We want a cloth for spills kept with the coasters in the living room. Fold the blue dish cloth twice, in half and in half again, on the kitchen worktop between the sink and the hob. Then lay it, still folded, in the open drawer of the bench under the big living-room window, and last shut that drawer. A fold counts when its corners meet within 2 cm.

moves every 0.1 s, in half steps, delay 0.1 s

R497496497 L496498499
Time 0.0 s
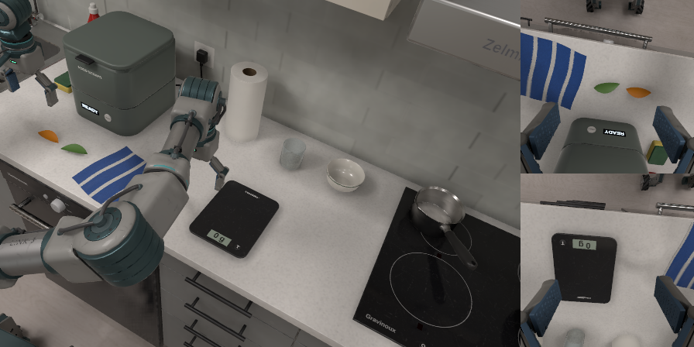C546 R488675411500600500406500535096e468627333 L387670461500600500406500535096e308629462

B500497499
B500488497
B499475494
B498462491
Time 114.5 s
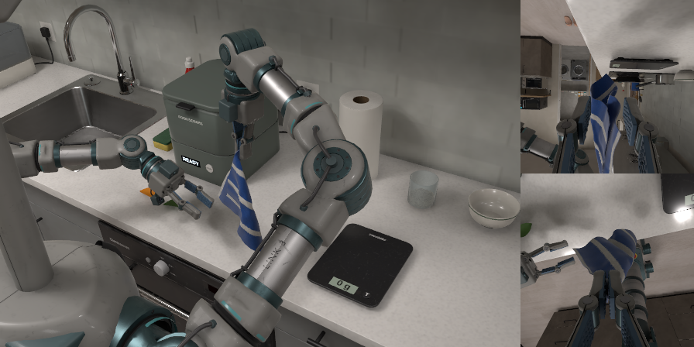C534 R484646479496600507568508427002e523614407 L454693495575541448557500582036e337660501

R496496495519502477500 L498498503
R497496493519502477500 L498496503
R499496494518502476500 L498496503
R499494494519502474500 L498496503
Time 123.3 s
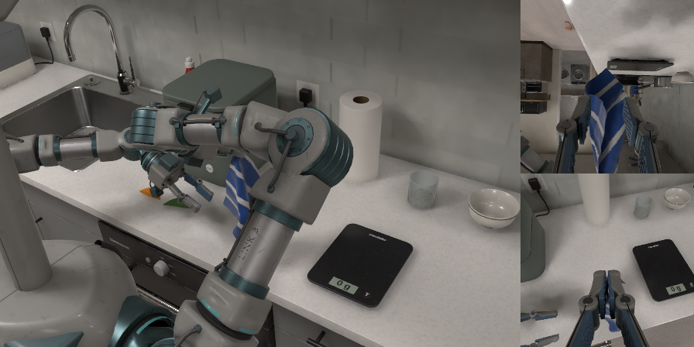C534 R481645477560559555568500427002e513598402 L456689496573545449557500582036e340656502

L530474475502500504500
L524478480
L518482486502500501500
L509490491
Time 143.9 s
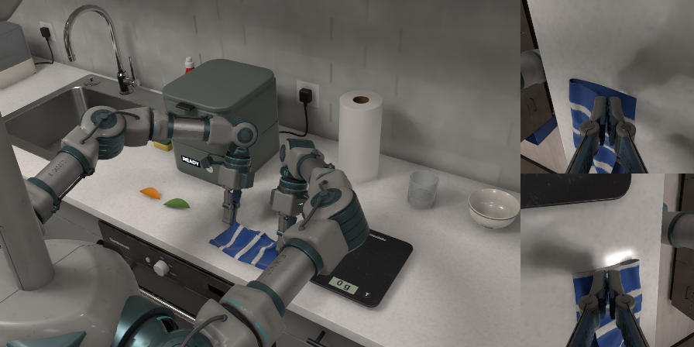C534 R501713479480591464443459429002e523646421 L469713507479591466557540572002e407642499

R503508500493502503500 L499508502495502504500
R504512501492502504500 L501512506494502505500
R504510501494500505500 L501512506493502507500
R501506498495500504500 L500510503495502506500
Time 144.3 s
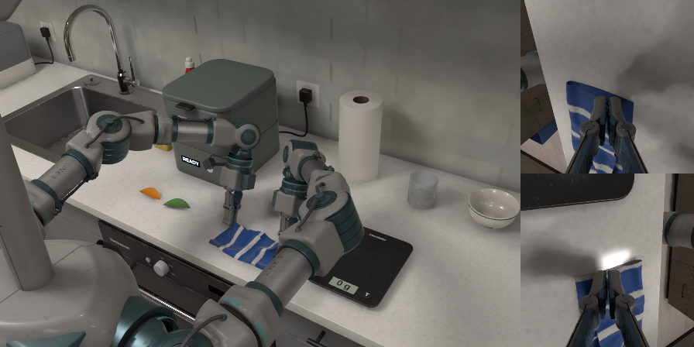C534 R502716480477588460444454431002e520650423 L469715509475589462556545569002e411647498

R501504496 L498504499
hold
L497498498500500500500
hold
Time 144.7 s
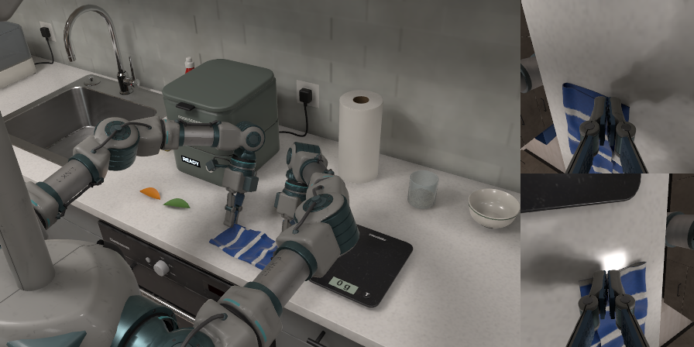C534 R502717480476587458445452432002e520651424 L469717509473588461556547568002e413648497

hold
hold
R500496497500500500514 L498496496500500500515
hold
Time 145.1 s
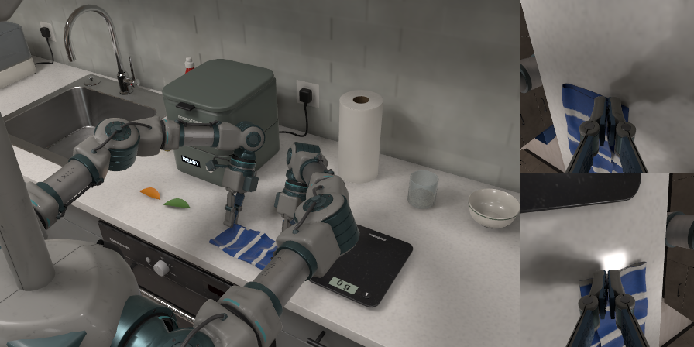C534 R502717480476588458445452432002e520651424 L469717509473588461556548568002e413648497

hold
hold
R498496499 L500496500
R500492500 L502492501
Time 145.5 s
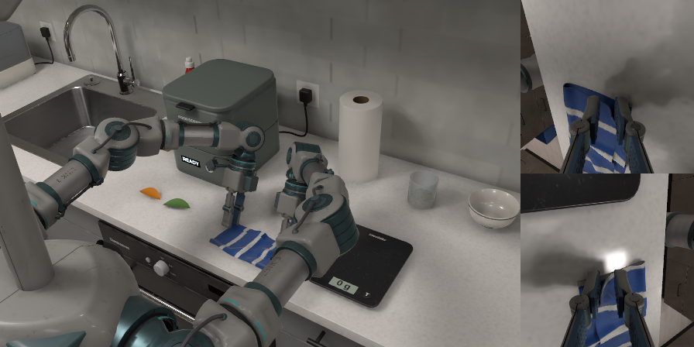C534 R502717480476587458445452432016e519651424 L469717509473588461556548568017e413649497

R502488504 L502488504
R505484506 L504484505
R505482506 L505482506
R507482507 L507482507
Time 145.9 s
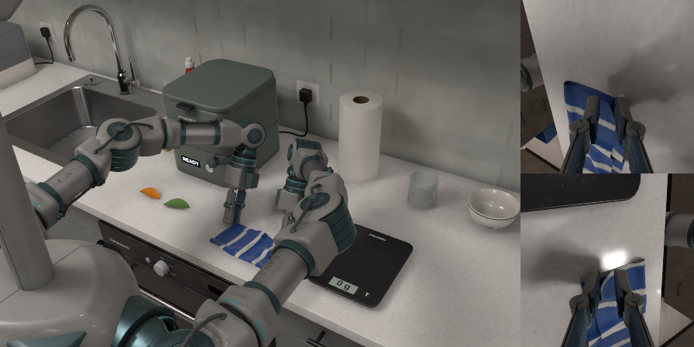C534 R503715482476587458445452432016e518650425 L470714511473588461555548568017e415649496

R506484509 L506482509
R506484509 L506484509
R504486505 L504486505
hold
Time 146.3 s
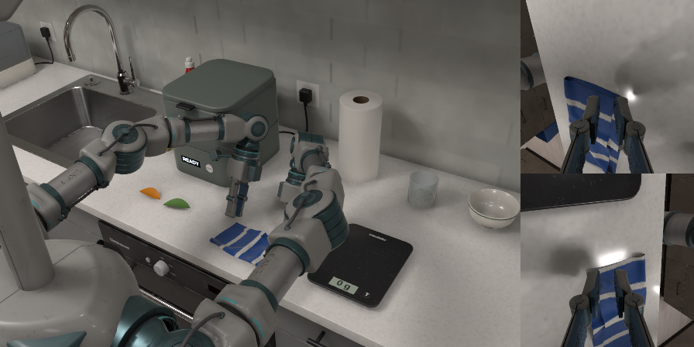C534 R505711484475587458445452432016e515650427 L472711513473588461555548568017e419649494

R498496496500500500500
hold
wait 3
L496496495
L495496494
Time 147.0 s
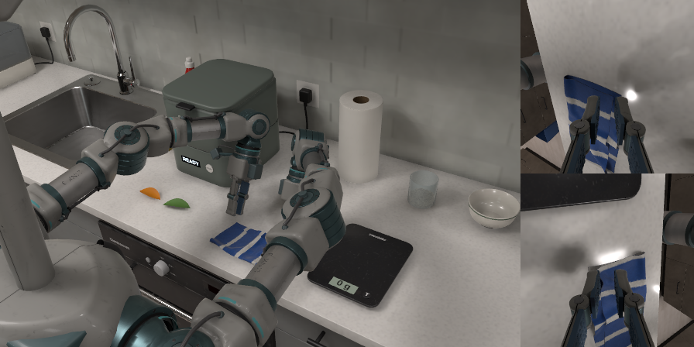C534 R505711485475587458445452432016e514650428 L472711514473588461555548568017e419649494

hold
hold
L497496498
R499496494500500500520 L497494498500500500520
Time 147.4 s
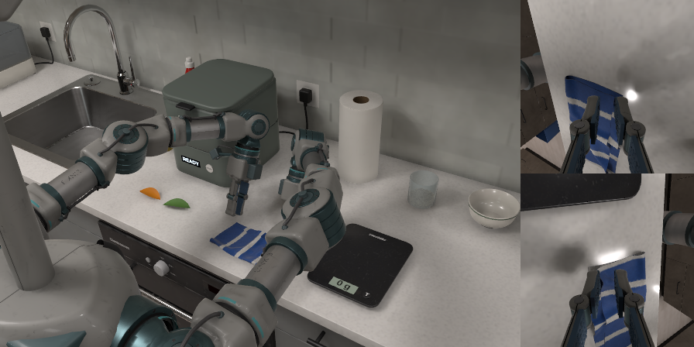C534 R505711485475587458445452432016e514650428 L472711513473588461556548568017e418649494

R496488492502494501500 L494488491504492498500
R493480493505486504500 L490480483507484497500
R489472495508478506500 L483470468508476496500
R486468499509472509500e489484505 L480466456511470495500e438448524
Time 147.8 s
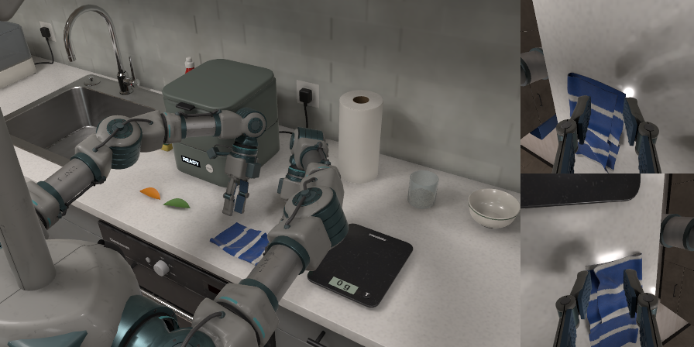C534 R504709484477588458451452427036e516648426 L471708511477589462550545574037e409643498

R489472502510470510500e487486508 L482474463512466494500e441450517
R493484503510470510500 L489484475510466493500
R496490502510470510500 L494488481510466493500
R496492502509470509500 L496492482511466495500
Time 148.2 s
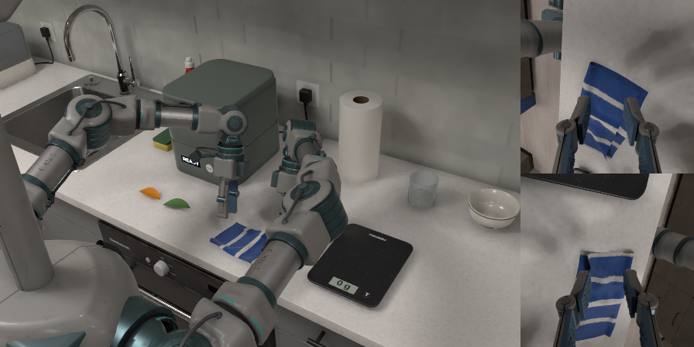C534 R503704485480589460472456415036e515645427 L468704505490594466532535588037e397633501

R498490503511472508500 L494490478511466495500
R496490505511472508500 L491490474512466494500e466470500
R495490504510470510500 L491488471512466494500e466464495
R495492504510470510500 L491486469512468494500
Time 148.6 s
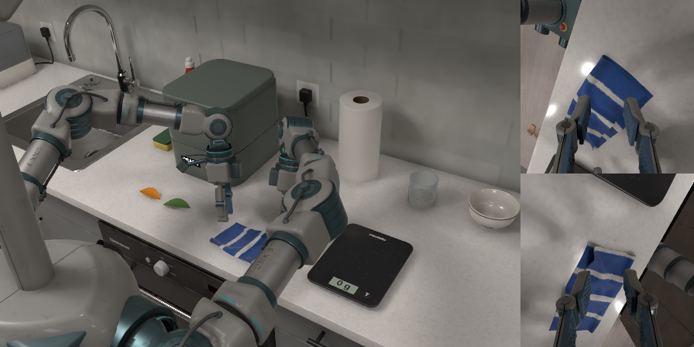C534 R502703487482591463495461408036e515645427 L467703500502596474510526596037e388626501

R496492505511470508500 L489486465512468494500
R495492506511470508500 L487488466511468495500
R493492507510470510500 L489488470509468494500
R493494507509472509500 L491490474512466494500
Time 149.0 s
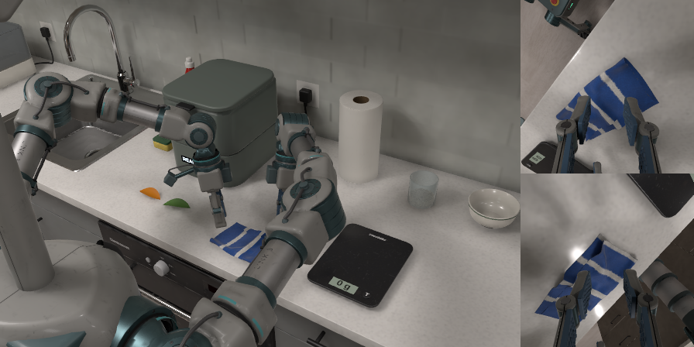C534 R501702489484593466519469407036e514645427 L464701493512598484487517598037e382618499

R493496507510472507500e488498506 L495494476512466494500e490484493
R491496506511470508500 L498496476511468495500e493498500
R488498506510470510500 L500496476511466495500e501498498
R487502508510470510500 L504500474512466494500e514486491
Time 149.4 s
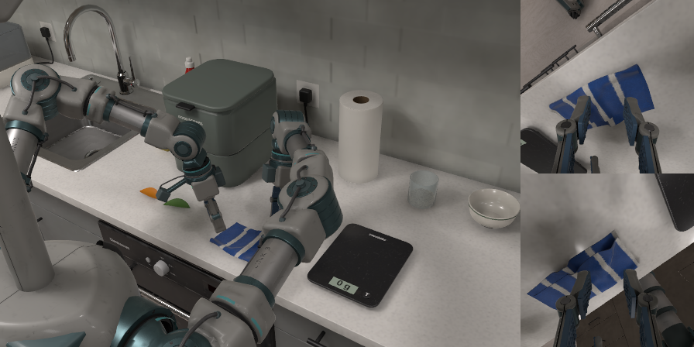C534 R499701491485594469541477412036e513644428 L463700489519598497463510592037e380615497

R483506510511470508500 L511506471512468494500e527488490
R479510509511472508500 L515512472512466494500e536496491
R474516509510472510500 L521520474512466494500e550498489
R473520507510470510500 L528524478512466494500
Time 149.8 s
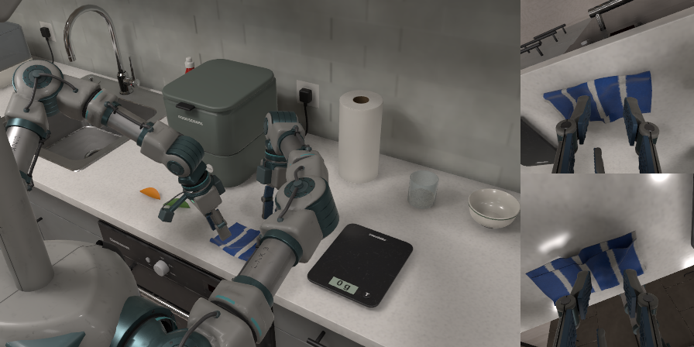C534 R495704494485595473561487421036e512646429 L466703483522597511441504581037e387612495

R471522506511470508500 L528526481512466494500
R472524505511472508500 L527524483511468495500
R478518504510478507500 L522518486511474495500
R484512501505484506500 L517512490508480496500
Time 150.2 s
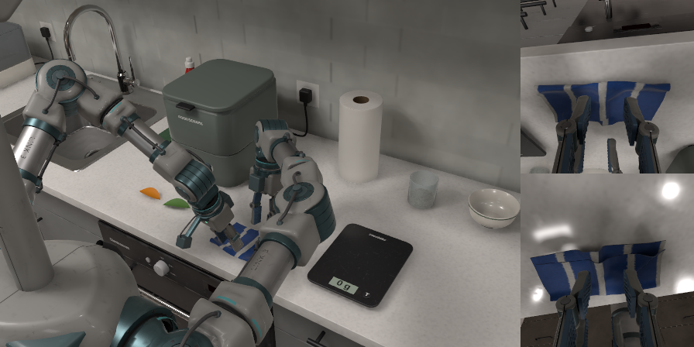C534 R489709496484596477577497436036e511649430 L472708480522594525424500565037e401611490

R491506499503490502500 L507506493
hold
hold
hold
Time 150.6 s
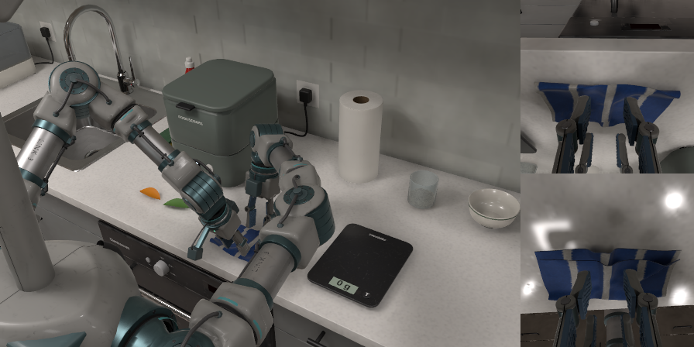C534 R487711497484596478581500441036e511650430 L474710479521594528420500560037e403611489

hold
hold
L500498500
L502498501
hold
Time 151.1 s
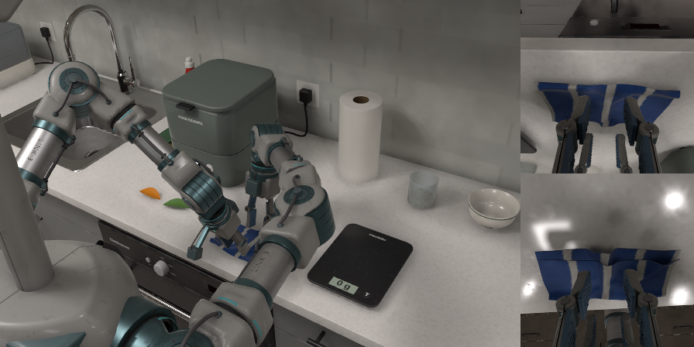C534 R487711497484596478581500441036e511650430 L474710480521594528420500560037e403611489

hold
hold
R498514496 L500514503
R499532494 L501532508
R499534494 L503532510e509540519
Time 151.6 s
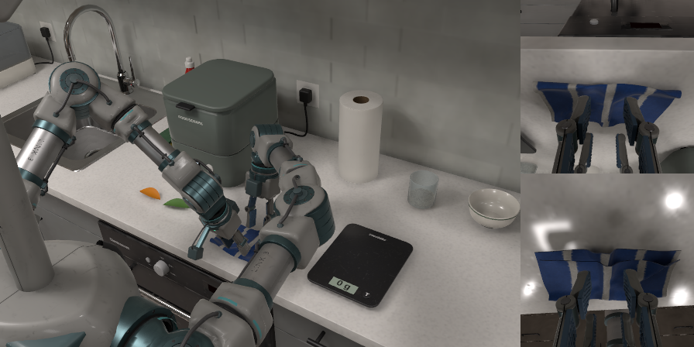C534 R487713496484596478581500441036e511652430 L474713480521594528420500560037e404614490

R500522497500502500500 L503520507e503540520
R498508496 L500508500
hold
L500498497
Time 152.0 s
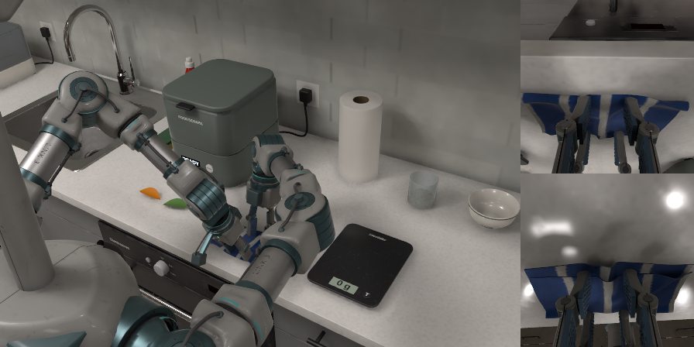C534 R487718496484596478580500440036e511654430 L475717482521594528420500560037e404618493

hold
R500498497
R500500497 L498500499
R498502496 L500500497
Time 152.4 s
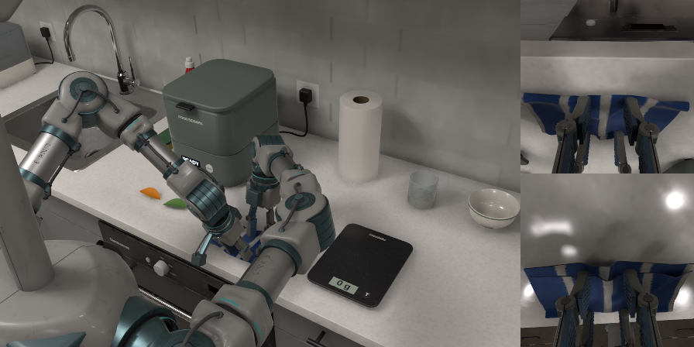C534 R487718496484596478580500440036e511654430 L475717482521594528420500560037e404619493

R498504496 L501502498
hold
L500504500
hold
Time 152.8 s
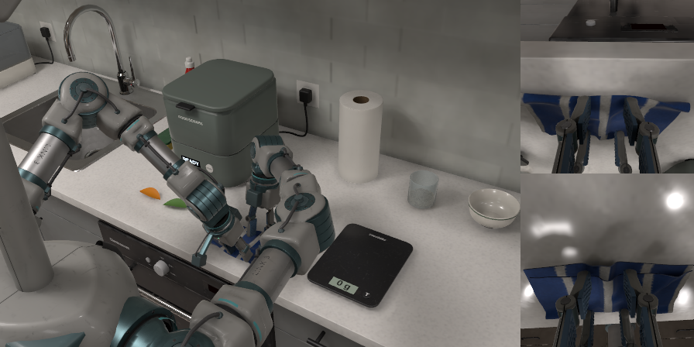C534 R487718496484596478580500440036e511654430 L475718482521593529420500560037e405619493

hold
R498504496499500502490 L500504500500500500490
R498504496499500502490 L500504500500500500490
R498504496500500500490 L500504500500500500490
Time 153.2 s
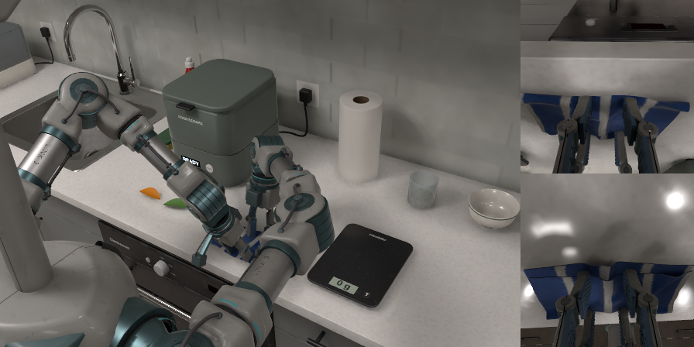C534 R487718496484596478580500440027e511654430 L475717482521593529420500560027e405619493

R500504497500500500490 L500504500500500500490
R500504497499500502490 L500504500500500500490
R500504497499500502491 L500504500500500500491
R500504497500500500492 L500504500500500500492
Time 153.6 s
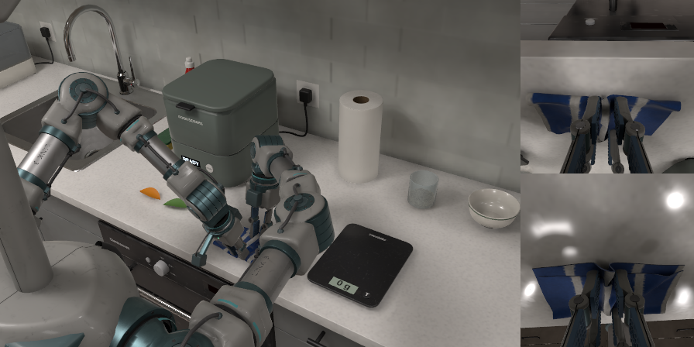C534 R487718496484596478580500440009e511654430 L475717482521593529420500560008e405619493

R500504497500500500495 L500504497
L500504497
hold
hold
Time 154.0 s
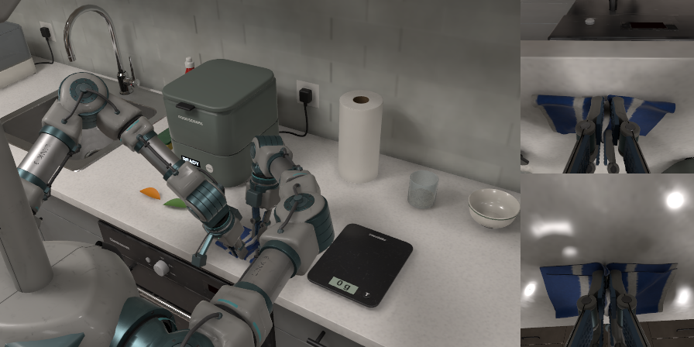C534 R487718496484596478580500440004e511654430 L475717482521593529420500560008e405619493

hold
R500504497500500500490
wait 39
L500502497
L500500497
hold
hold
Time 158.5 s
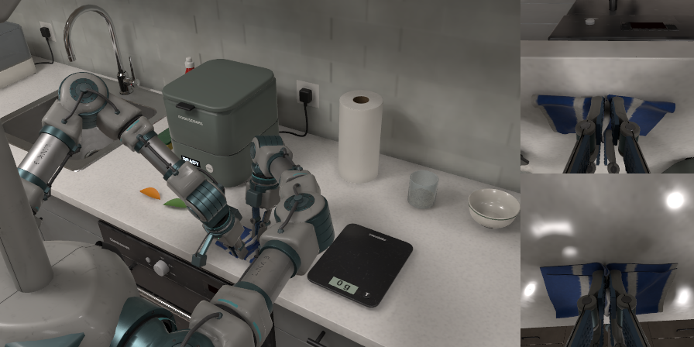C534 R487718496484596478580500440004e511654430 L475717482521593529420500560008e405619493

hold
R500496497 L498492499
R500486497 L497484500
R497474498502500501500 L497474500
R497468498 L498470499
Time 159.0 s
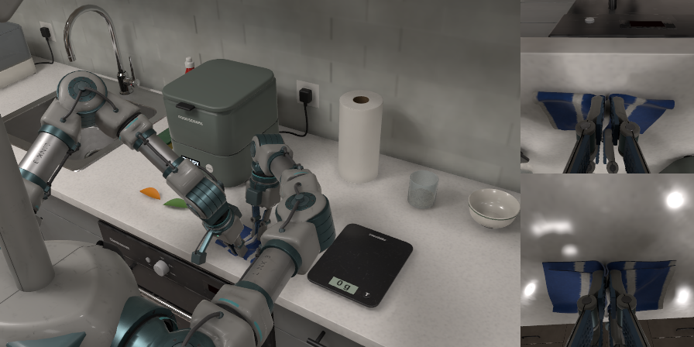C534 R486716496483596478580500440004e512653429 L475715483521593529420500560008e403618493

R497470498 L498472499499500502500
R497478498 L498480499
R497488498 L498490499
hold
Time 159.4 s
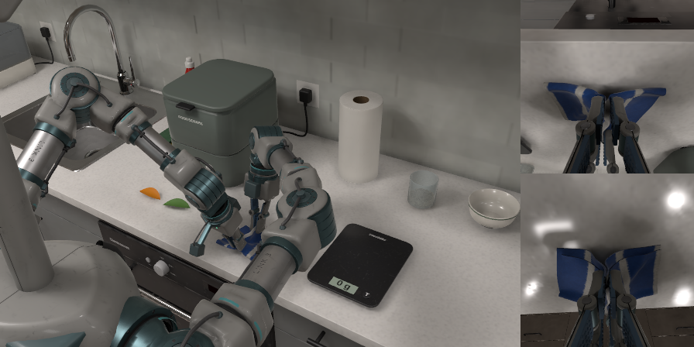C534 R486711496483596479580501440004e512651429 L474711483521594528420500560008e401616492

hold
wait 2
R498484499 L498484499
R496470499 L494470501
R490456503 L489456505e478480496
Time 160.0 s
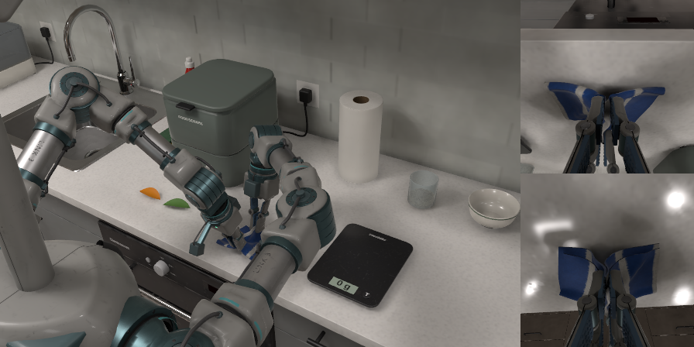C534 R486709497483596479580501440004e511650430 L474709483521594528420499560008e400614492

R485448507 L485448507e472474495
R481446509504500505500 L481446509504500505500
R476448512507500510500 L478450514507500510500
R473456517509500514500e485486507 L473456520511498513500e492492494
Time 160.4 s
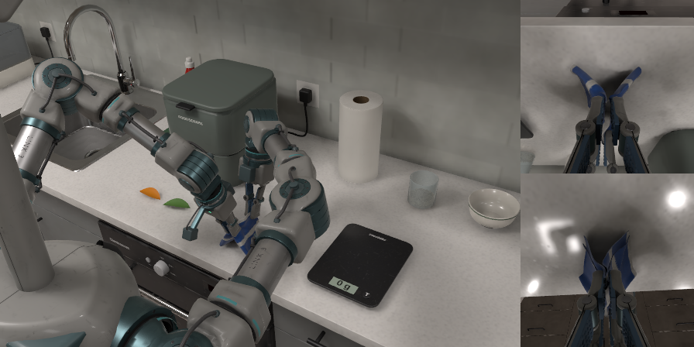C534 R482699499481596481580504440004e509645431 L471699485519594530420497560008e394608490

R468464521509500514500 L468462524511498513500e484480491
R461472526509500511500 L460474528509500514500e481480492
R457482528510500510500 L457482528509500511500e480490498
R464492523509500509500 L462490525506500509500e482498502
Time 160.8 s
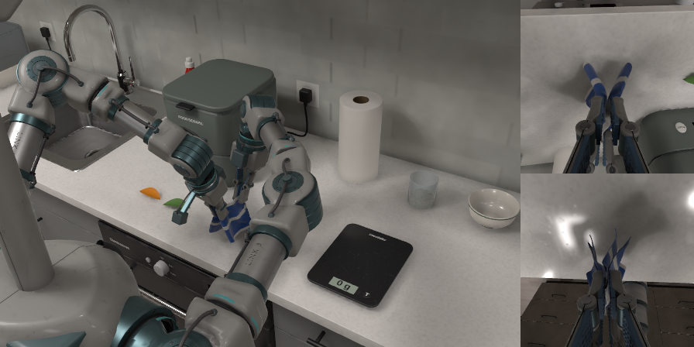C534 R475692505472595487579515441004e503643433 L463692491510593537421485559008e388604489

R474496516505500506500 L476496517505500506500
R486498505 L487498508
R497496498
R502496494502500501500
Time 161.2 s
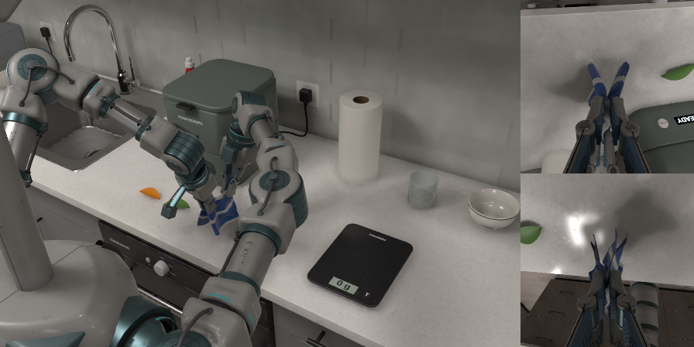C534 R470692508469594489579519442004e501644434 L458691495507592539421481559008e386603489

hold
hold
hold
hold
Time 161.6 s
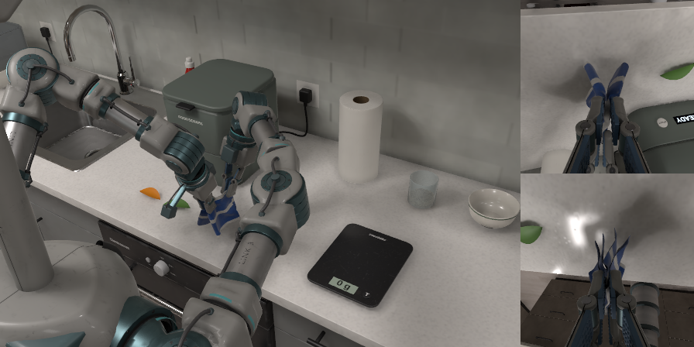C534 R470692508468594490579520442004e501644434 L458691495506592539421480558008e386603489

hold
hold
hold
R502496494502500501500 L502498497500500503500
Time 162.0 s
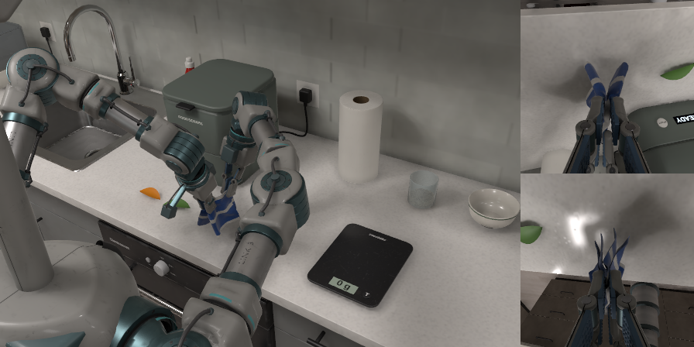C534 R470692508468594490579520442004e501644434 L458691495506592539421480558008e386603489

R506500492505500506500 L505502494504500508500
R510506490511500515500 L509506491511500513500
R513514485517500524500 L514512488516500522500
R517516483519500528500 L518514486520500527500
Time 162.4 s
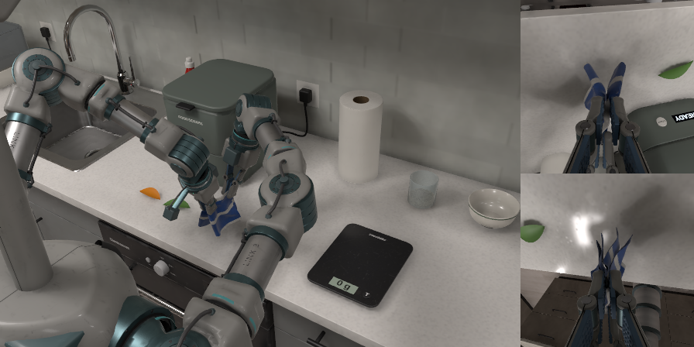C534 R471693507462592495577529443004e511647430 L459693494500590544423472557008e396603486

R521518481520500527500 L521518481520500527500
R524520478518500523500 L525520479518500523500
R530520472513500517500e550534457 L530520475513500517500
R538520468507500510500e542522462 L535520469509500509500
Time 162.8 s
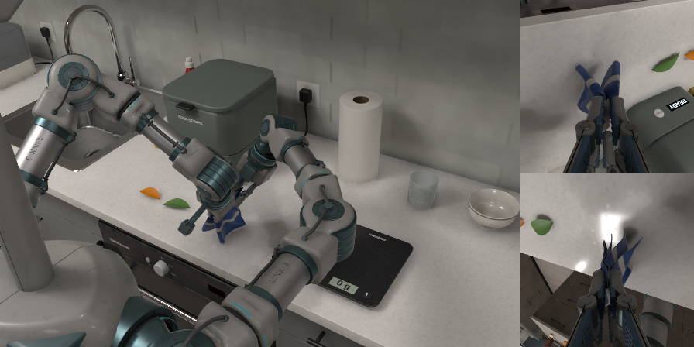C534 R476698503446584507570549448003e525655420 L465697490484582556430451552008e414606479

R542516466 L540516465
R543512464 L543510464
R543510464 L542510466498500499500e541520478
R540514465497500498500 L540514465497500498500e538524481
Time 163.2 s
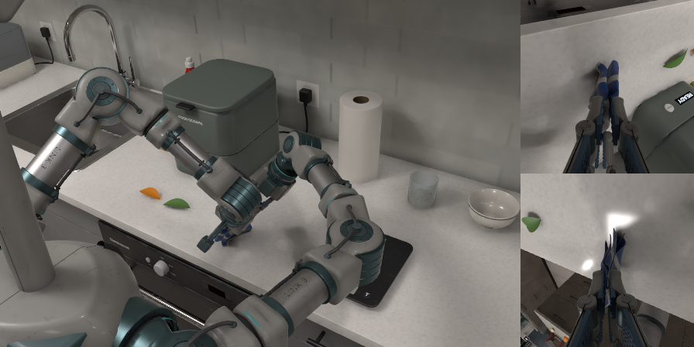C534 R486701496443582509568553450003e533658412 L474701483481580558432447551008e424610473

R539520466495500496500 L539520466496502495500e532542501
R538526468496500495500 L537526470497502493500e527552510
R535530471496500495500 L534530473496500492500e527552507
R534532473495500494500 L534532473495500494500e525558510
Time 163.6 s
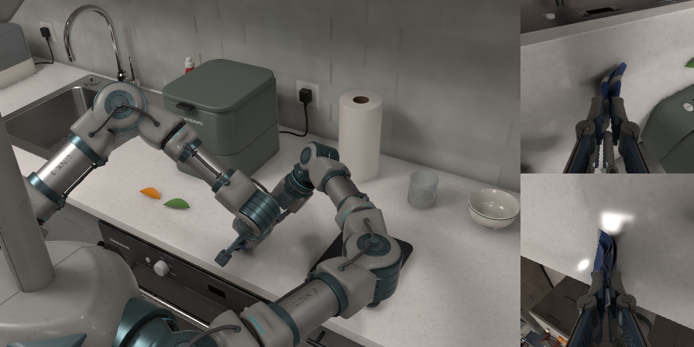C534 R495707489446584507570550448003e537660406 L483706477484581556430451552008e431619473

R531534473495500494500 L531534473496500495500
R529534474496500495500 L529536474497500493500e526552499
R524528478496500495500 L524528478497502493500e516548504
R517518483 L516518484e512538504
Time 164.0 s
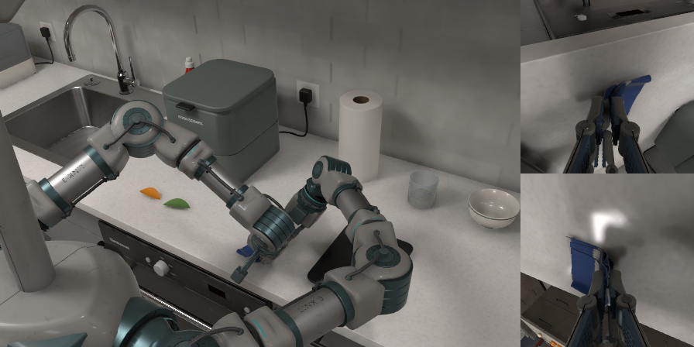C534 R502715484449586504571545447004e540662402 L491714471487584553428455553008e436630473

R509506491 L507506493
L500500497498500499500
hold
hold
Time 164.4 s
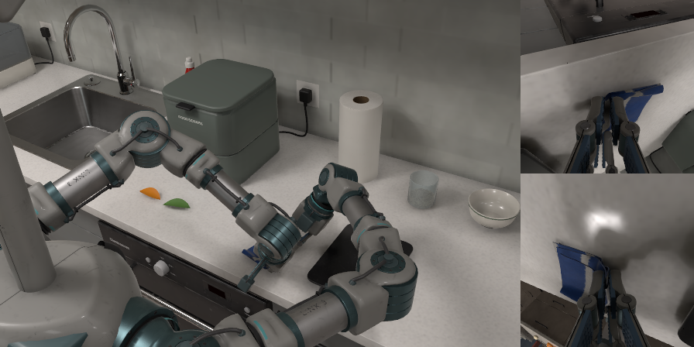C534 R504717482449586504572544446004e540663401 L493716469488584553428456554008e436632474

hold
hold
R494496501
R493496503 L494496501
hold
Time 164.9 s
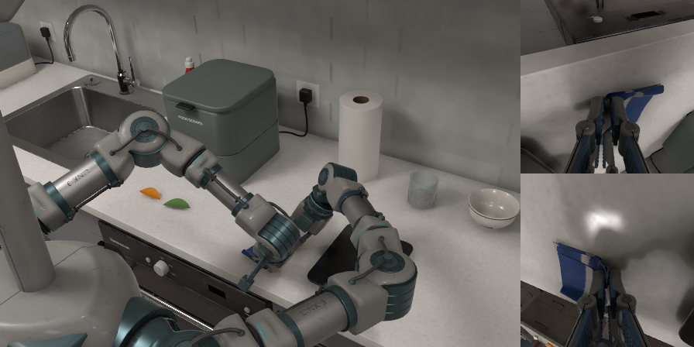C534 R504717483450586504572544446004e540663401 L493716470488584552428456554008e436632474

hold
hold
R498496499500500500515 L498496499500500500510
R497494498 L498494499
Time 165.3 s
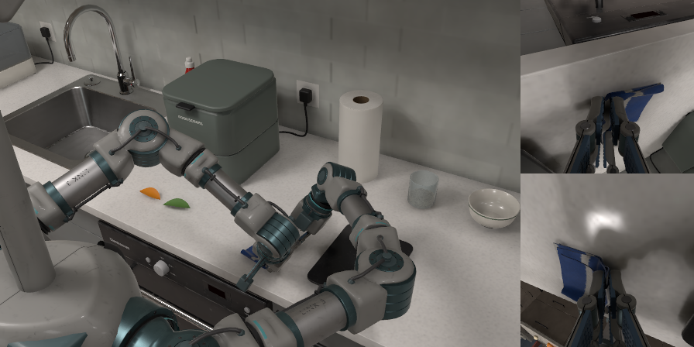C534 R504717483450586504572544446004e540663401 L492716470488584552428456554009e436632474

L497492500
R497492500
R497492500 L496492499
R497490500 L497490498
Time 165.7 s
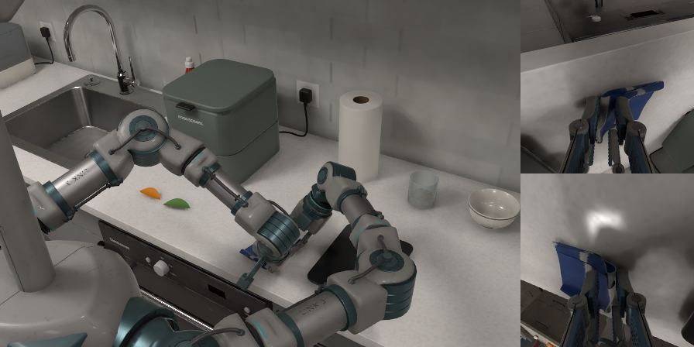C534 R504716483449586504572544446019e540662401 L493716470488584552428456554018e436632474

hold
hold
L497498500
hold
R498494499 L496496499501500498518
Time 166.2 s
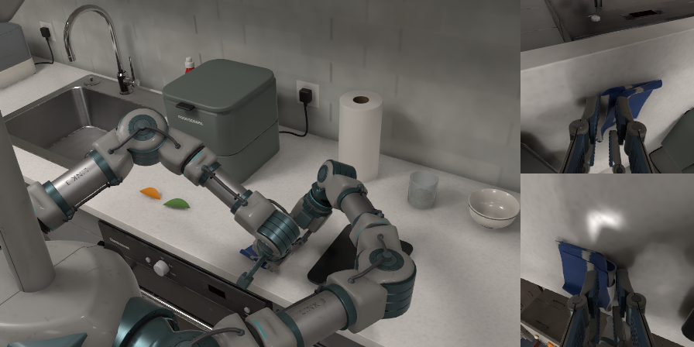C534 R504715483449586504572544446019e540662401 L493715470488584552428456554018e436631474

R509476501 L496494499498500496500
R522456504 L494490498496500495500
R540438499500502497500e502468501 L494488498494500491500
R555432488498506496500e507462493 L495486496491500489500
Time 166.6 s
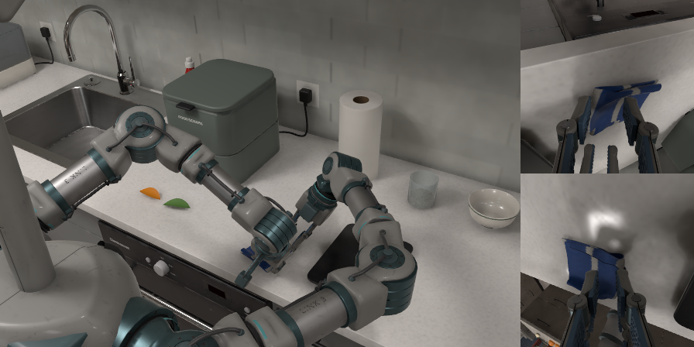C534 R509707483450587504572544446019e540658401 L492714469492586550426461555036e434630476

R566434476495512496500e512466479 L494484498491500489500
R572442465494518495500e517472470 L497486498491500489500
R574446459494520495500e518474461 L498486499491500489500
R573450457495518494500e516474460 L499486502491498489500
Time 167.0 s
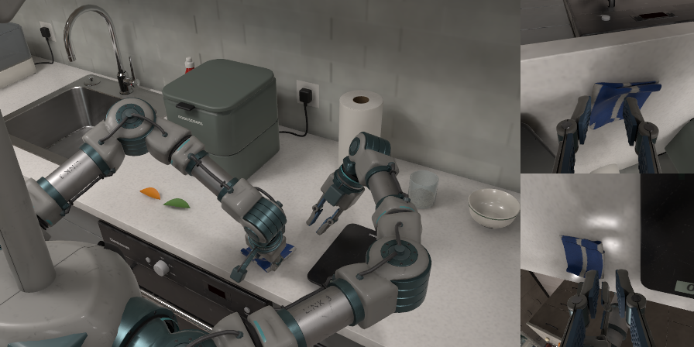C534 R525695477453588507566540436019e545651393 L492711469499590544423471557036e429628480

R566456454495518494500e516478457 L500488503489498495500
R553462450494520495500e516482457 L502490504487498501500
R537472455492526494500 L504492505486496505500
R524480463490530490500 L505492506488496506500
